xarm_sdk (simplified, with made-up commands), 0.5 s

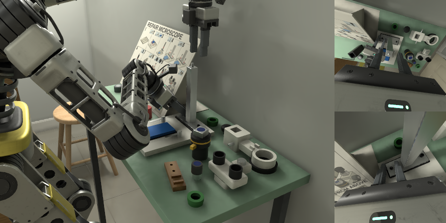R 480 -47 44, 71 -11 -70, -14 -99 1, 24. L 505 -91 251, 0 0 -100, 8 -100 0, 40. Base. Camera 78 -847 484, 36 82 -44, 92 -40 -1
right.set_servo_cartesian([480.4, -47.0, 44.1, 179.0, -45.7, -7.3])
right.set_gripper_position(184)
left.set_servo_cartesian([505.3, -90.7, 250.7, 180.0, 0.1, 4.8])
left.set_gripper_position(308)
base.move(0.0, 0.0, 0.0)

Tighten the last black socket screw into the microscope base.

right.set_servo_cartesian([479.9, -47.7, 44.0, 178.7, -45.7, 14.3])
right.set_gripper_position(140)
left.set_servo_cartesian([505.2, -91.1, 250.8, 180.0, 0.1, 4.8])
base.move(-0.1, 0.0, 0.0)
